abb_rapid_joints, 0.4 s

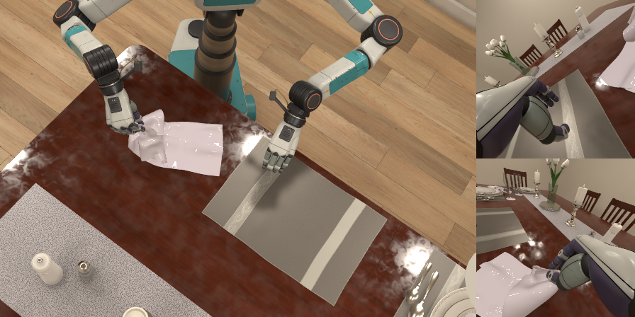R joints 12 55 14 122 67 -79 38, 481 -322 164, 6 43 -90, 99 -12 0, 0, tips 16 39 123, 21 53 120, 3 49 123, -12 48 120, -28 61 108. L joints 79 43 -84 107 48 -48 41, 588 49 92, 15 -11 -98, -81 55 -18, 48, tips 15 -16 122, 21 -80 123, 4 -78 123, -12 -78 120, -28 -81 106. Torso joints 321. Camera 1191 -333 1557, -38 18 -91, 17 98 12
T_ROB_R: MoveAbsJ [12.1,54.7,13.6,121.6,66.8,-79.0,37.7], vmax, fine, tool0;
T_ROB_R: g_MoveTo 0.0;
T_ROB_R: Set_thumb [16.1,38.8,122.5];
T_ROB_R: Set_index [20.9,53.1,120.5];
T_ROB_R: Set_middle [2.9,48.5,123.3];
T_ROB_R: Set_ring [-12.1,47.8,119.6];
T_ROB_R: Set_little [-28.0,61.2,107.8];
T_ROB_L: MoveAbsJ [79.4,43.2,-84.2,106.7,48.1,-47.6,40.6], vmax, fine, tool0;
T_ROB_L: g_MoveTo 48.4;
T_ROB_L: Set_thumb [15.2,-15.6,122.1];
T_ROB_L: Set_index [20.8,-79.8,122.9];
T_ROB_L: Set_middle [3.9,-78.2,122.9];
T_ROB_L: Set_ring [-12.3,-78.3,119.8];
T_ROB_L: Set_little [-27.5,-80.8,106.5];
Set_torso [320.9];

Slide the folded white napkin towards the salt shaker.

T_ROB_R: MoveAbsJ [2.1,50.0,25.5,113.3,75.2,-75.5,24.0], vmax, fine, tool0;
T_ROB_R: Set_thumb [16.5,51.9,117.3];
T_ROB_R: Set_index [20.5,47.1,118.3];
T_ROB_R: Set_middle [4.0,43.6,120.8];
T_ROB_R: Set_ring [-12.1,48.3,119.6];
T_ROB_R: Set_little [-27.9,61.3,107.8];
T_ROB_L: MoveAbsJ [78.9,36.2,-83.0,109.7,42.2,-61.0,53.8], vmax, fine, tool0;
T_ROB_L: g_MoveTo 36.9;
T_ROB_L: Set_thumb [15.3,-21.4,121.1];
T_ROB_L: Set_index [20.8,-75.6,122.9];
T_ROB_L: Set_middle [3.9,-76.5,122.3];
T_ROB_L: Set_ring [-12.3,-77.7,119.8];
T_ROB_L: Set_little [-27.7,-79.9,106.4];
